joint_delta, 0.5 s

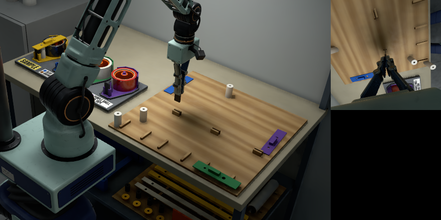R joints 14 26 13 106 -7 49 -88, 499 -25 116, 0 0 -100, -100 -1 0, 3. Torso joints 353. Base. Camera -630 -768 954, 67 47 -57, 61 -79 7

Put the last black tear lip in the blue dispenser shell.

R412470549462541600608497 B500500500
